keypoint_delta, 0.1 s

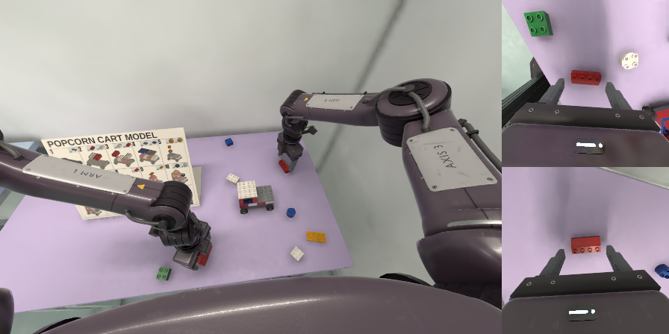R 150 608 494, 0 100 0, 41 0 -91, 80. L -153 607 133, 0 100 0, 28 0 96, 80. Base. Camera 657, 0 80 60, 100 0 0

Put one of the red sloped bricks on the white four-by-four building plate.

R502520500500501499500501499 L500500500 B500500500
